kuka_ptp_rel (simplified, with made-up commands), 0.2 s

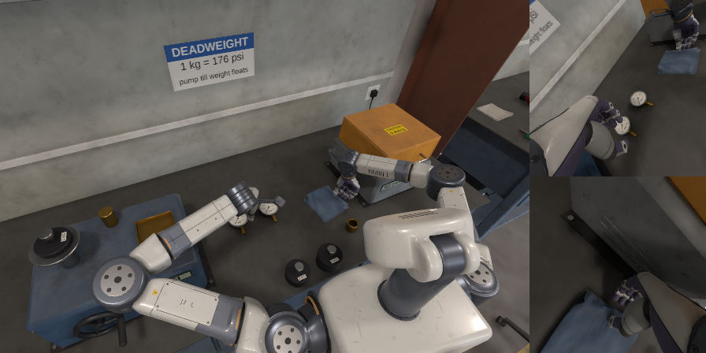R joints 90 34 -104 78 81 -81 118, 623 -216 904, -12 39 -92, 28 -87 -40, 24, tips 15 27 124, 21 67 125, 4 66 125, -12 66 122, -27 69 109. L joints 123 65 -111 130 78 -63 52, 472 206 1093, 0 -1 -100, -96 29 0, 30, tips 15 -24 124, 21 -70 125, 4 -69 125, -12 -70 122, -28 -72 109. Torso joints 708. Base. Camera -92 311 1854, 68 -18 -72, -24 -97 1

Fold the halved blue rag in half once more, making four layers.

R: PTP_REL {A1 2.02, A2 -1.70, A3 -2.36, A4 1.20, A5 -4.34, A6 -3.78, A7 3.12}
R: GRIP(24.6)
L: GRIP(29.8)
